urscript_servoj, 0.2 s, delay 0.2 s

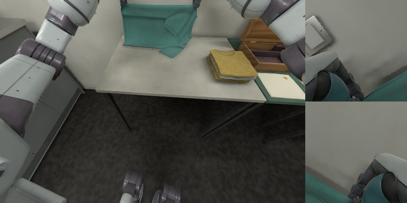R joints 125 15 -69 58 48 -57 34, 1092 12 227, 34 7 -94, 92 20 34, 0, tips 21 49 153, 32 64 155, 7 55 151. L joints 104 42 -35 79 34 -72 28, 1005 435 228, 34 7 -94, -92 -19 -35, 0, tips 20 -46 153, 30 -63 155, 6 -61 153. Torso joints 275. Base. Head 17 57. Camera 246 20 411, 52 16 -84, 29 -96 0
servoj([2.1749, 0.2559, -1.2059, 1.0103, 0.8386, -0.9865, 0.5897]) # right
rq_move(255) # right
set_thumb([0.021, 0.049, 0.153]) # right
set_index([0.032, 0.064, 0.155]) # right
set_middle([0.007, 0.055, 0.151]) # right
servoj([1.8165, 0.7403, -0.6157, 1.3777, 0.5998, -1.2561, 0.4865]) # left
rq_move(255) # left
set_thumb([0.020, -0.046, 0.153]) # left
set_index([0.030, -0.063, 0.155]) # left
set_middle([0.006, -0.061, 0.153]) # left
set_torso([0.275])
set_base([0.000, 0.000, 0.0000])
set_head([0.2968, 0.9918])

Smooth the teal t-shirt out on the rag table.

servoj([2.1675, 0.2625, -1.2071, 1.0246, 0.8310, -0.9858, 0.5989]) # right
rq_move(254) # right
set_thumb([0.026, 0.081, 0.138]) # right
set_index([0.028, 0.041, 0.144]) # right
set_middle([0.007, 0.051, 0.149]) # right
servoj([1.8051, 0.7460, -0.6134, 1.3884, 0.5979, -1.2528, 0.4920]) # left
set_thumb([0.025, -0.078, 0.140]) # left
set_index([0.029, -0.040, 0.144]) # left
set_middle([0.007, -0.053, 0.149]) # left
